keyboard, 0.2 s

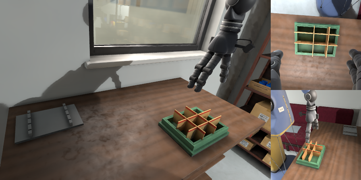R 307 204 518, 0 100 0, -85 0 -53, 152, tips 0 -92 177, 15 90 178, -15 90 178. Camera 447, 5 46 88, 99 -11 0

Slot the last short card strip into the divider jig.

esc
